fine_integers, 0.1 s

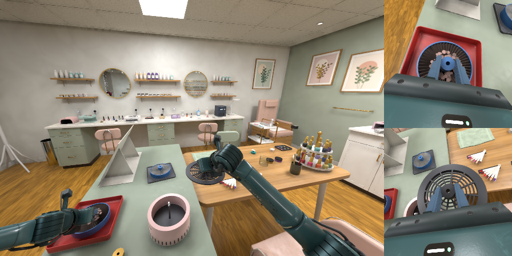R 602 -67 235, 74 22 -64, 27 -96 -1, 30. L 547 424 55, 74 15 -65, 20 -98 1, 30. Base. Head -1 16. Camera 123 -1 552, 96 -1 -28, -2 -100 0
60232,-6664,23527,-27077,-3654,-12749,3032,54679,42442,5489,-27731,-2834,-12723,3032,0,0,0,-152,2856

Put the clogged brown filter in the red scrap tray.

60221,-6672,23550,-27072,-3653,-12757,0,54678,42442,4988,-27730,-2844,-12735,0,-5,-2,0,-152,2856
